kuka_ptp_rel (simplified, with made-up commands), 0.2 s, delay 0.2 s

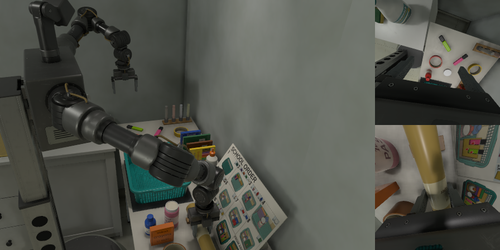R joints 82 58 -122 89 -51 -3 -141, 453 -489 887, 0 0 -100, 99 -15 0, 47. L joints 124 57 -129 129 -71 8 62, 401 379 1122, 0 0 -100, 100 -10 0, 110. Torso joints 881. Base. Camera 37 -1157 1820, 38 77 -51, 91 -42 4

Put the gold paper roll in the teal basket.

R: PTP_REL {A1 2.12, A2 1.16, A3 0.40, A4 2.28, A5 -2.24, A6 -0.19, A7 0.78}
R: GRIP(39.0)
L: PTP_REL {A1 0.03, A2 0.08, A3 -0.01, A4 0.08, A5 -0.02, A6 -0.03, A7 0.00}
